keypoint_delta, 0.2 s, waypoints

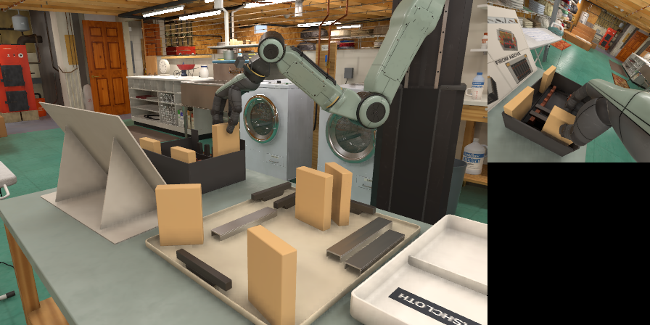R -57 195 1046, -14 98 -14, -68 0 73, 19, tips 20 37 148, 31 75 150, 8 75 150, -14 51 67. Base. Camera 370, 0 28 96, 100 2 0

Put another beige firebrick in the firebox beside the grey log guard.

R502498499488500513509499492t504531487i497483494m499484493r500500500 B500500500
